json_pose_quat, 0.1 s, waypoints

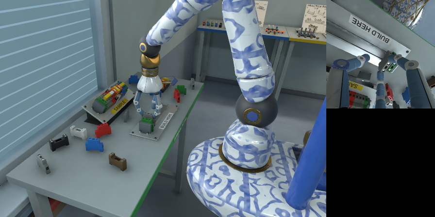R 408 -140 74, -1 0 -100, 11 99 0, 47, tips 0 -37 146, 25 13 149, -25 14 149. Base. Camera 185 648 551, 19 -85 -49, -97 -23 4
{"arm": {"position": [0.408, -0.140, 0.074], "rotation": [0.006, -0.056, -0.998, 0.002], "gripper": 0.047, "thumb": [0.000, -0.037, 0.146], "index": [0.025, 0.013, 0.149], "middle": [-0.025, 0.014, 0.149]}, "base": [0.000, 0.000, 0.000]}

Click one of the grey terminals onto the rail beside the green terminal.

{"arm": {"position": [0.408, -0.133, 0.068], "rotation": [0.007, -0.057, -0.998, 0.002], "gripper": 0.032, "thumb": [0.000, -0.036, 0.147], "index": [0.021, 0.013, 0.148], "middle": [-0.021, 0.013, 0.148]}}
